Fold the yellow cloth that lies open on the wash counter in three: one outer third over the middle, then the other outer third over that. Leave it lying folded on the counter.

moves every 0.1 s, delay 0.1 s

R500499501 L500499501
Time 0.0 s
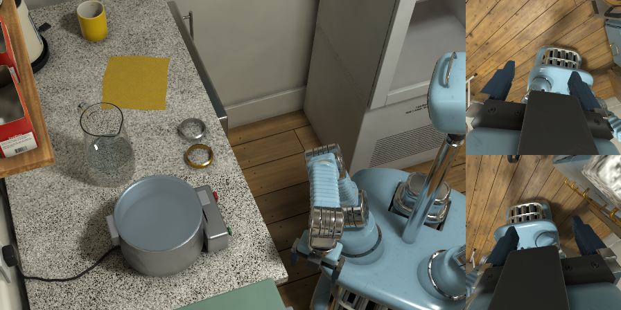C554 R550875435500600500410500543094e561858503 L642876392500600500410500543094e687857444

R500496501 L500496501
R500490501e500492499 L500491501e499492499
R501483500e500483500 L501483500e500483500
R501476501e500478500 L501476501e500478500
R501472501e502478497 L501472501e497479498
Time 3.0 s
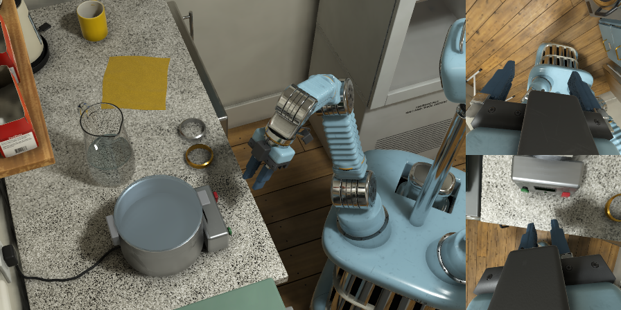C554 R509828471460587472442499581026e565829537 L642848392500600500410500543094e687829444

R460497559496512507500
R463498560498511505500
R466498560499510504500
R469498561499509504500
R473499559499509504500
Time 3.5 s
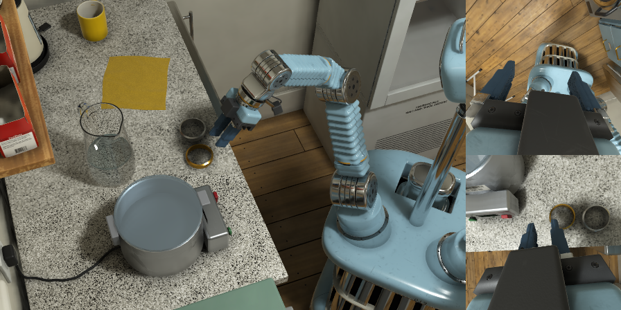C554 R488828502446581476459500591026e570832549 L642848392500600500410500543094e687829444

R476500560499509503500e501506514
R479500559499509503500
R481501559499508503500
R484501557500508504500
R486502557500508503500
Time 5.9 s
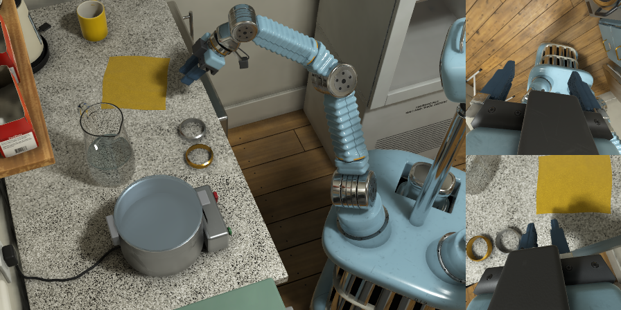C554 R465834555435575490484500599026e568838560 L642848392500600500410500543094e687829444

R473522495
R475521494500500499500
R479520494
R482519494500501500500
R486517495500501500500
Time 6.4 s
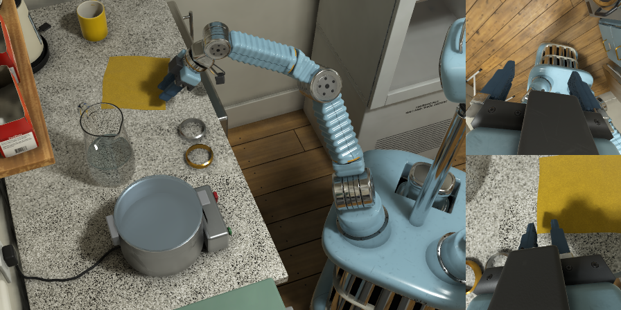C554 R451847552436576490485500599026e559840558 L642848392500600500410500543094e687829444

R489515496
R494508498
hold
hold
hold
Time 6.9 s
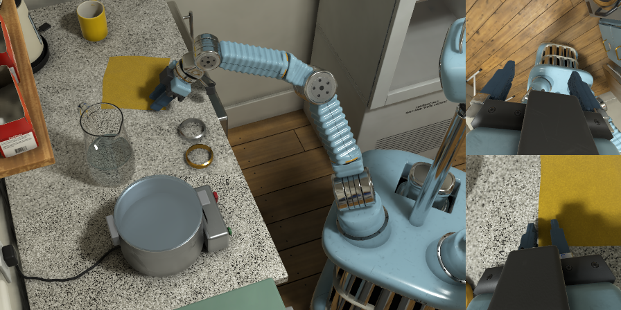C554 R446854550436577491486500599026e556841558 L642848392500600500410500543094e687829444

hold
R502499500
R505499501
R507500501
R506501501
R503502501
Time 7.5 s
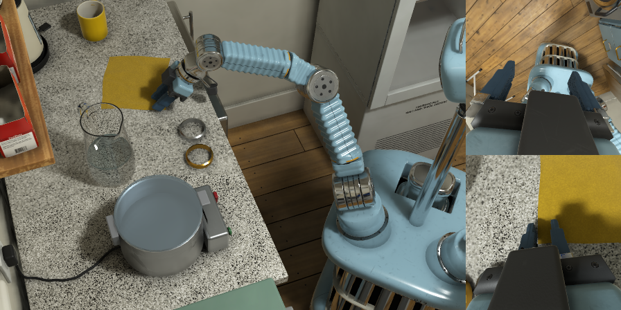C554 R447854550436576491486500599026e558841558 L642848392500600500410500543094e687829444

R502502501
R501498500
hold
hold
R502498501
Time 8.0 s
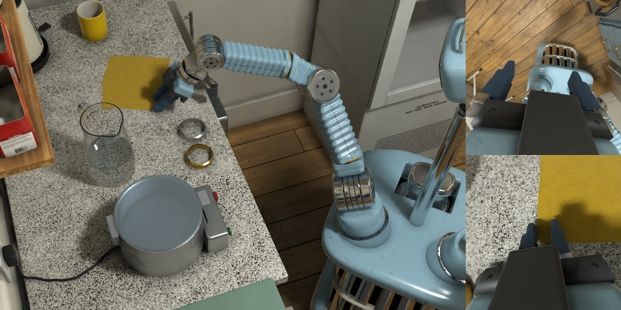C554 R448855550436576491486500599026e559841559 L642848392500600500410500543094e687829444

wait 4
R501499500
R501500501500500500497
R501501502
R501501504500500500497
R501501505
R500500506500500500497
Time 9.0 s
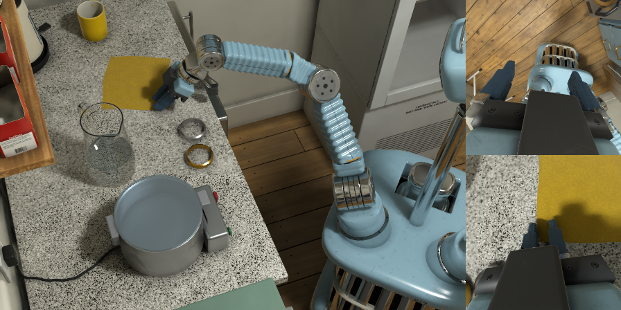C554 R448855551436576490486500599021e559841559 L642848392500600500410500543094e687829444

R500501506
R500501506500500499497
R500501505
R500501504500500500497
hold
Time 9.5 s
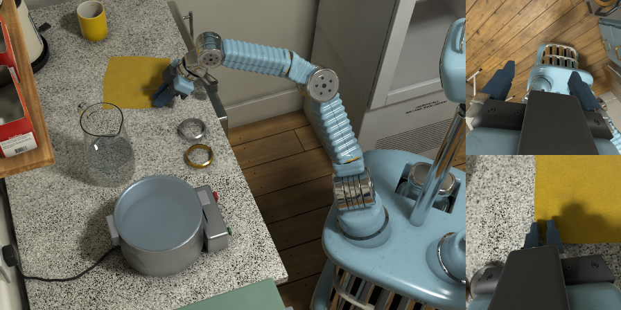C554 R447855553436576490485501599015e558841560 L642848392500600500410500543094e687829444

R501501503500501500497
hold
R501501502501500499497
hold
R500501501500500499497
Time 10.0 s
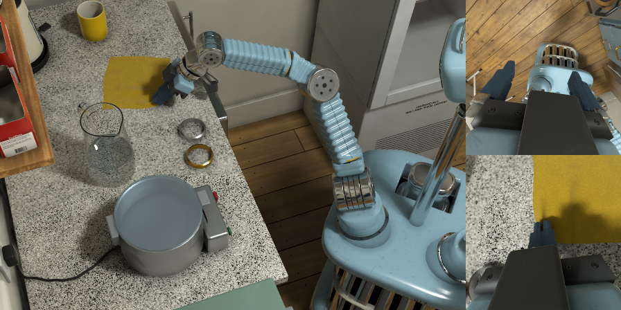C554 R447855554436576491486500599003e558841560 L642848392500600500410500543094e687829444

hold
R501501501500500500500
hold
hold
R498491503495502501507
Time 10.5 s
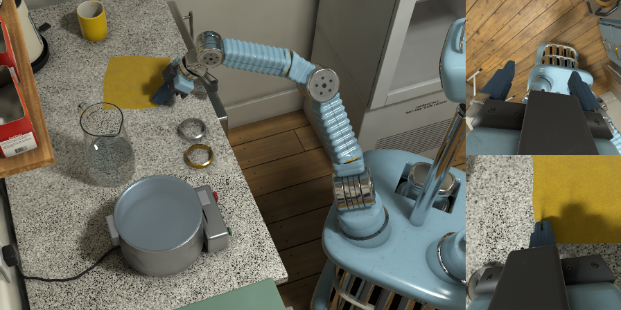C554 R447855554436576491486500599002e558841560 L642848392500600500410500543094e687829444

R494483506489504502500
R492479510483507505500
R491480513480510507500
R492483516479513508500
R493487517479514507500
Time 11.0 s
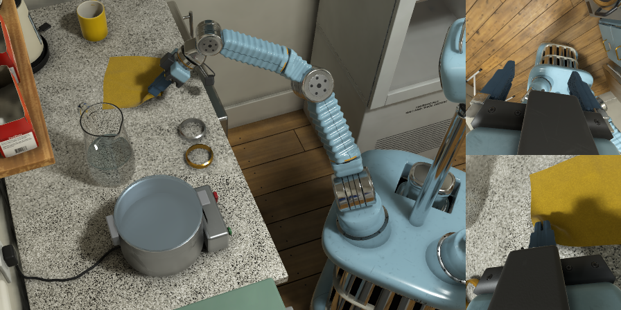C554 R444848557431569481495521598002e555844562 L642848392500600500410500543094e687829444

R495491517478515504500
R496494516478515501500
R497496515478515499500
R498497514478515498500
R498499513478515497500
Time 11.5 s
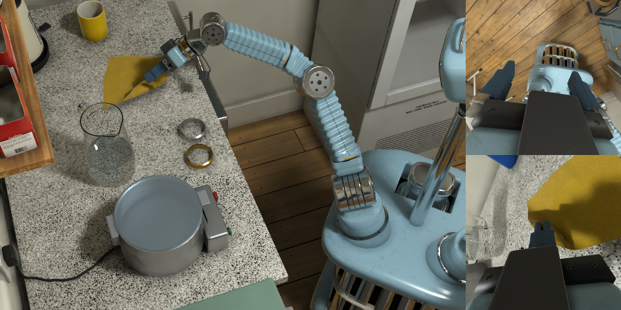C554 R441844565422557477518557580002e557846566 L642848392500600500410500543094e687829444

R498501513478515496500
R498502512478515495500
R499502512478515495500
R501502511478515495500
R503502510478515495500
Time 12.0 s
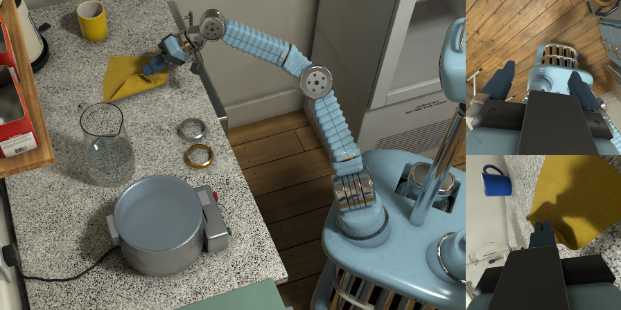C554 R439846572420554476541580544002e556847567 L642848392500600500410500543094e687829444

R506502510479515494500
R508502509480515492500
R510502507480515491500
R512503505480515491500
R515505500481516491500
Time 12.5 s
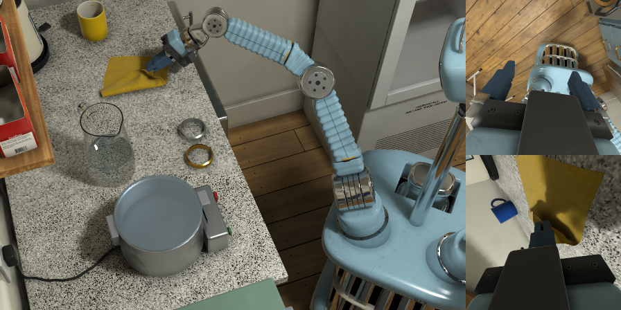C554 R442848577420556477558582498002e558846566 L642848392500600500410500543094e687829444

R517506495483515491500
R512504494490510493500
hold
R501499500
hold
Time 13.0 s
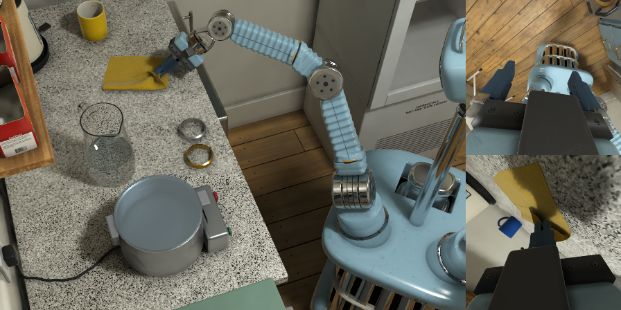C554 R447851575423561480564570468002e564841563 L642848392500600500410500543094e687829444

hold
hold
hold
R502497501
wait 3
R503500495500501498500
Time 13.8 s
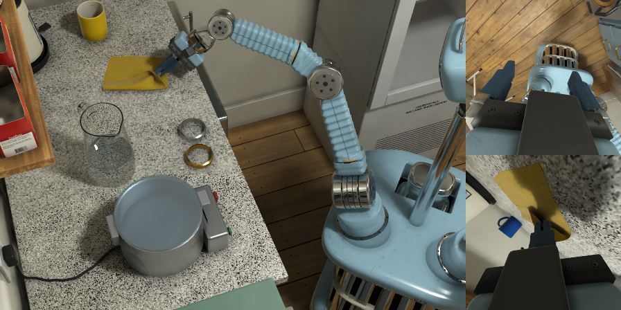C554 R447850576423561480564570468002e564841563 L642848392500600500410500543094e687829444

R503501491500502497516
R502499494500501497500
R500497499
R498496502
R499495502
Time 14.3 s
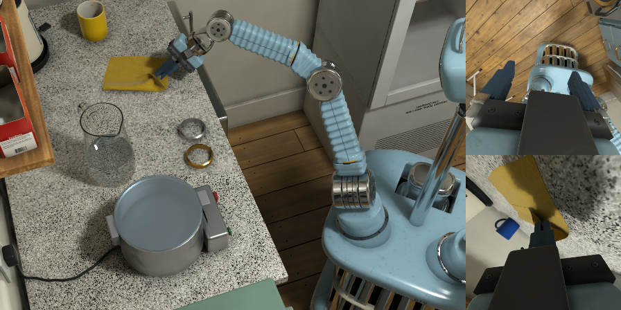C554 R447850574425564481566568467009e563840560 L642848392500600500410500543094e687829444

R502494502
R507492502
R512487502
R517484503501500500508
R519485506508496501500
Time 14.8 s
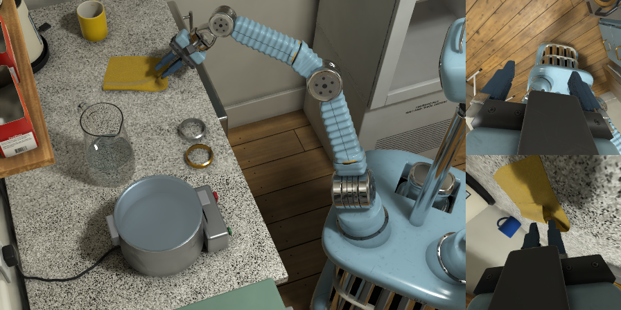C554 R450847575425564481566568467025e563840560 L642848392500600500410500543094e687829444

R518489509516491502500
R517492511522487502500
R516494511526486502500
R514494511528485502500
R512494511528485502500
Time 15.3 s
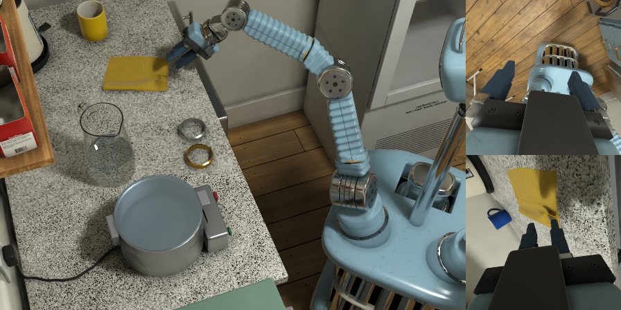C554 R459842580425566492565575511026e571837560 L642848392500600500410500543094e687829444

R511495511527485502500e513501506
R510495511527485502500
R506496510526484500500
R502497510526483497500
R495501511525483494500
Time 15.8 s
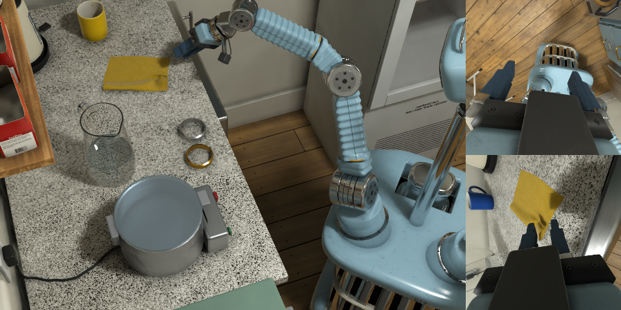C554 R462841586426567502553557562026e574838562 L642848392500600500410500543094e687829444

R490504513525483492500
R486508514525483491500
R484510514524483491500
R484512511522484492500
R485514509519485493500
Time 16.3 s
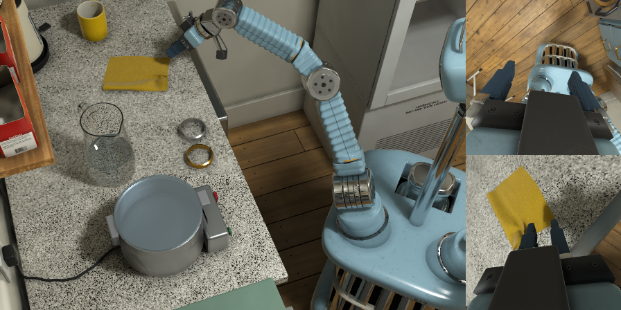C554 R456845592434574510536520591026e561841562 L642848392500600500410500543094e687829444

R488516507514487494500
R490515505509491496500
R495509503504496498500
hold
R502498500500500500500
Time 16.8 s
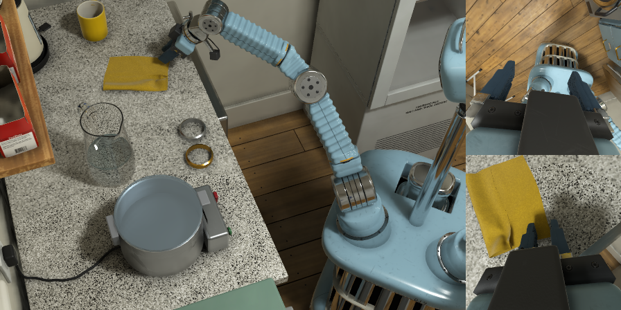C554 R450853594438577513521500598026e552846563 L642848392500600500410500543094e687829444

hold
R501498500
hold
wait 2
R501499500
R500501499
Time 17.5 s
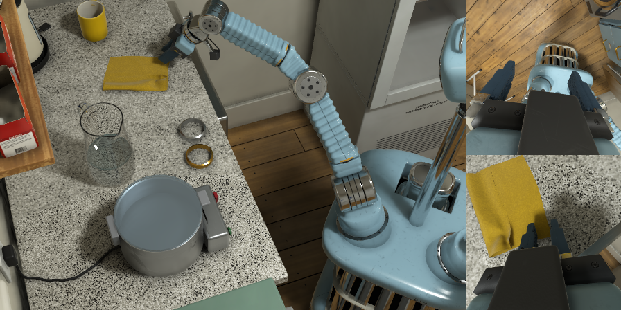C554 R450852594438577513521500598026e552846563 L642848392500600500410500543094e687829444

R498503498500500501500
R499504498
R500504499
R501503500
R501502500500499500497
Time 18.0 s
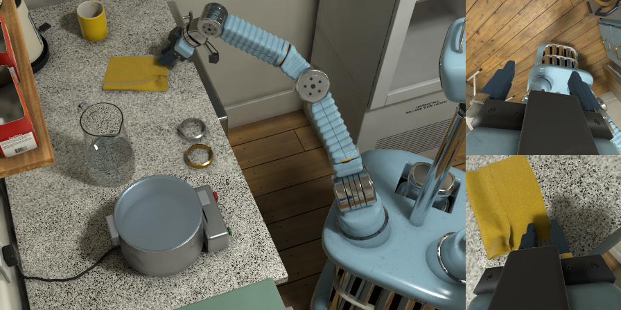C554 R450855593437576513521500598026e554846563 L642848392500600500410500543094e687829444

R501502499
R500502498500500499497
R500501497
R500501496500500499497
R500501496
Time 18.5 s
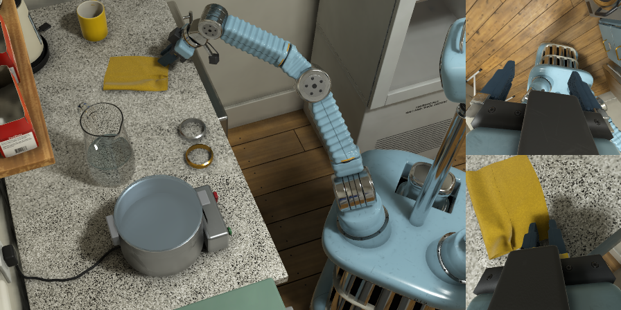C554 R449855593437576513520500598020e555845563 L642848392500600500410500543094e687829444

R500501496499500500497
R499501497
R500501498500500500497
R500501498
R500501498500500499497
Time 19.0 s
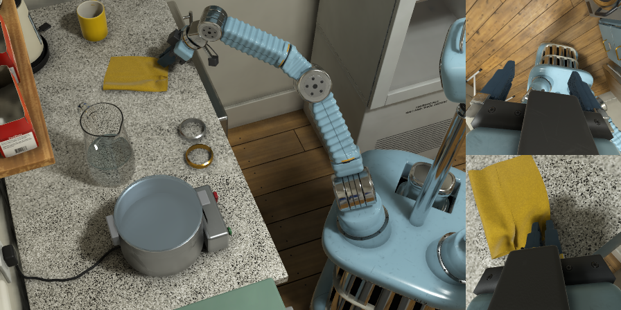C554 R449855591436576513521500598011e555845563 L642848392500600500410500543094e687829444

hold
R500501500500500499497
hold
hold
hold
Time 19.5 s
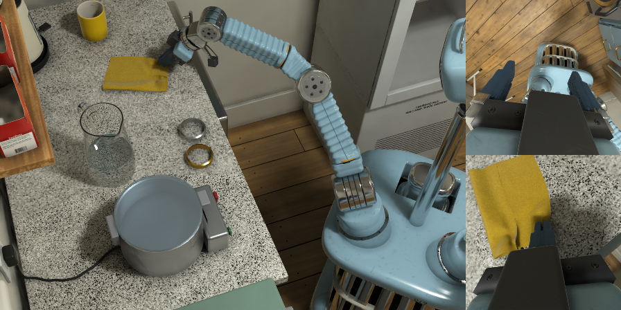C554 R449855590437577513521500598002e555845562 L642848392500600500410500543094e687829444

R498490499505498501500
R494482496511496502500
R492478490517493505500
R492480486520490506500
R492484483522487506500
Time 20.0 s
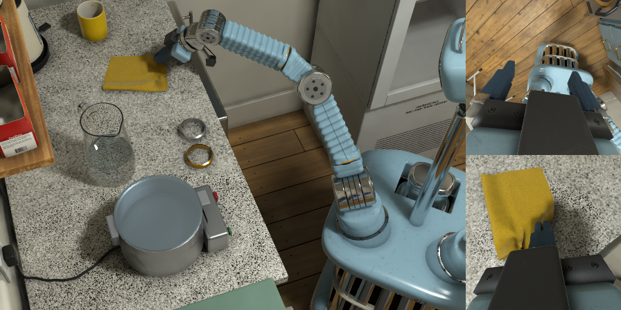C554 R446849587432570522514483598002e555842559 L642848392500600500410500543094e687829444

R492488481522486505500
R493492481522485502500
R495494483522485499500
R496495484522485497500
R497497485521485497500
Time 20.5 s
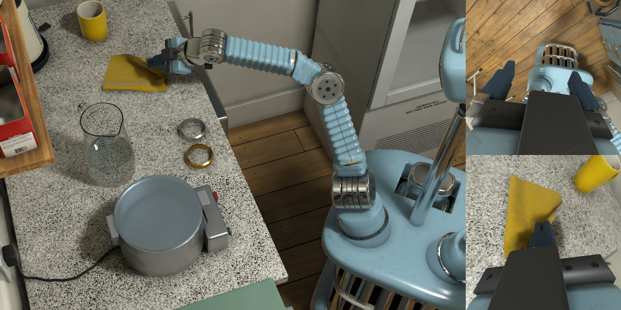C554 R442844578423557528490446584002e562837555 L642848392500600500410500543094e687829444

R497499485521485495500
R497500486521485494500
R498501486522485493500
R499502487521485493500
R500502488521485493500
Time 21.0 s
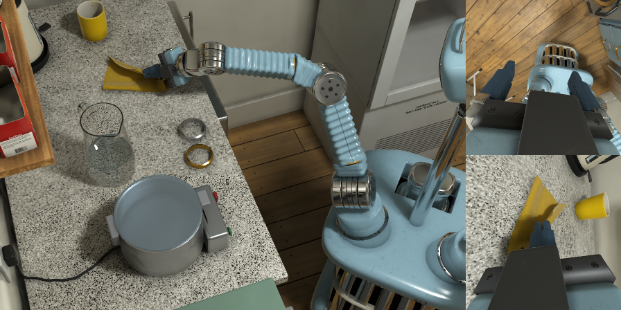C554 R440845570421554528464421550002e563837555 L642848392500600500410500543094e687829444

R502502490521485493500e502503506
R504502492521485492500e502503507
R506502493520485491500e502503507
R509502492519485491500
R512503493519485490500
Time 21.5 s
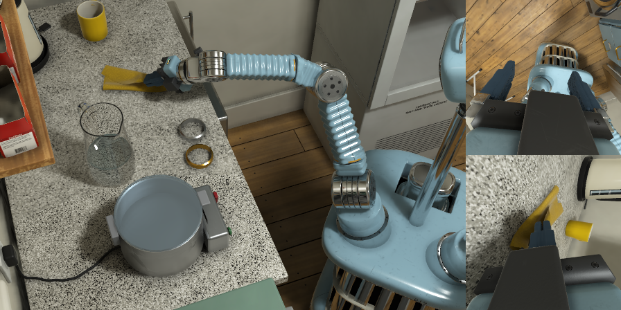C554 R441847565421555527444417506002e563837557 L642848392500600500410500543094e687829444

R516505498518484489500
R517506503515485489500
R513504505509491493500
hold
hold
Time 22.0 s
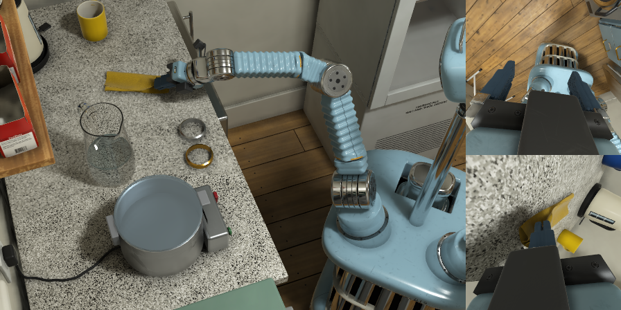C554 R448850565424561525435430473002e567839562 L642848392500600500410500543094e687829444

R501498500500500500500
hold
R503498503500499499500
R506499509500498497500
R506499510500498496516
R502497505
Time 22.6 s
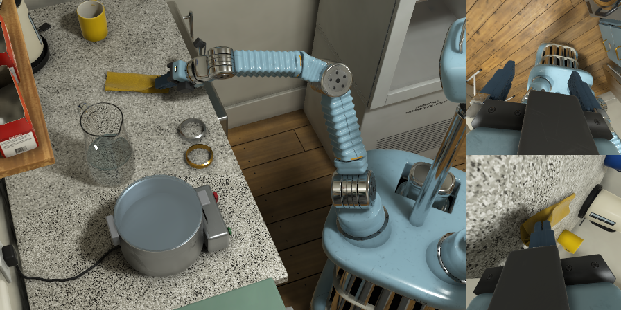C554 R449851567426563523433432471002e567840564 L642848392500600500410500543094e687829444

R499495500
R498495499
R501494499
R504493499
R509490498
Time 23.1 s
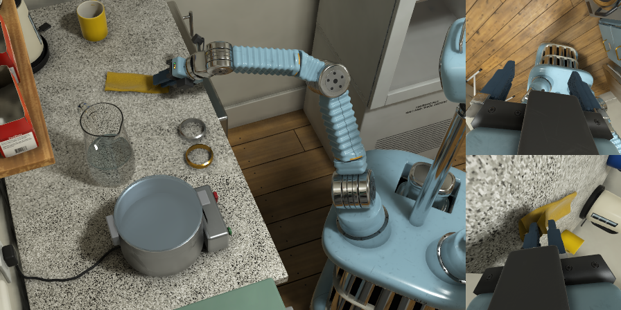C554 R448849567427564523432433471018e565840563 L642848392500600500410500543094e687829444

R514487497
R519483494500500500540
R522480493500500500540
R525477493500500500540
R527474493500500500540
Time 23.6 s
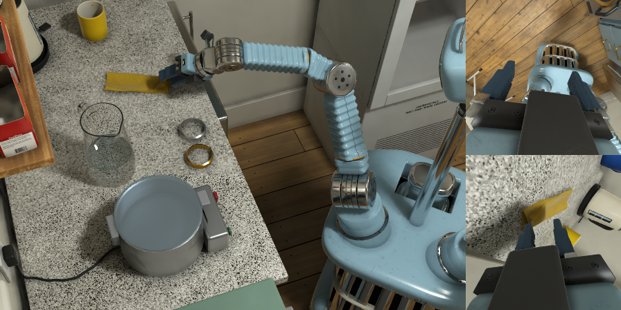C554 R455843564426564523432432471042e570839563 L642848392500600500410500543094e687829444

R528472492500500500538
R529470491e509498500
R531469491
R533467491
R527473492
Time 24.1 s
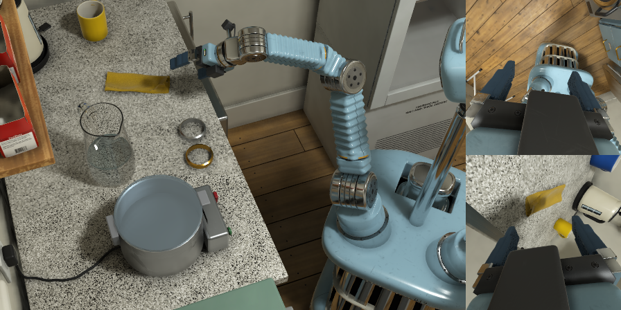C554 R470829560426563523433432471094e576838563 L642848392500600500410500543094e687829444

R513485496
hold
hold
hold
hold
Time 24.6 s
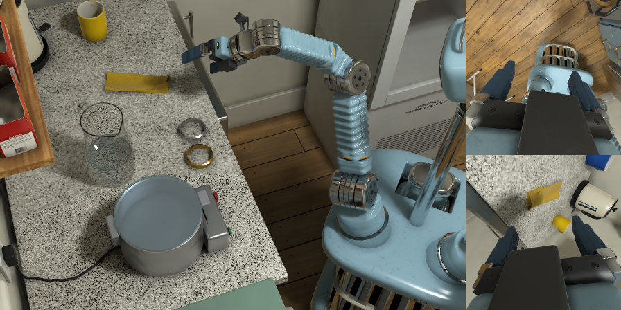C554 R477822558426564523432432471094e578836562 L642848392500600500410500543094e687829444

hold
hold
R501499501
hold
hold
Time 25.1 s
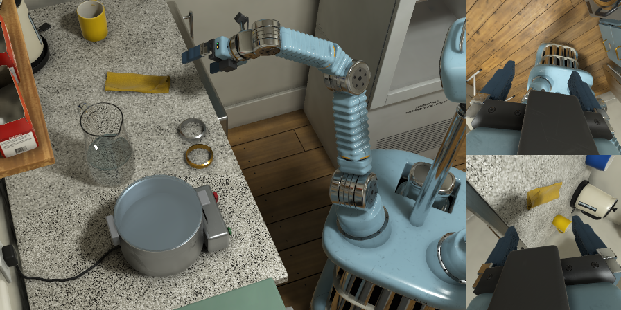C554 R476822558426564523432432471094e578836562 L642848392500600500410500543094e687829444

hold
hold
hold
hold
hold
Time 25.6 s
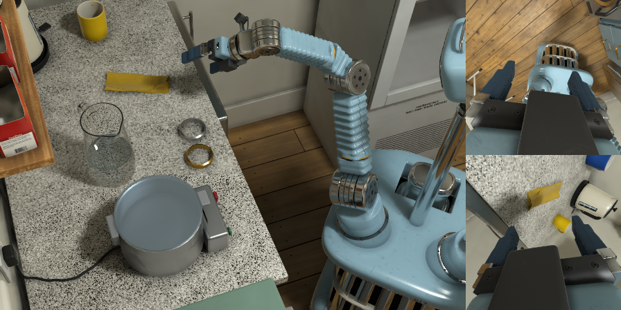C554 R476822558426564523432432471094e578836562 L642848392500600500410500543094e687829444

done
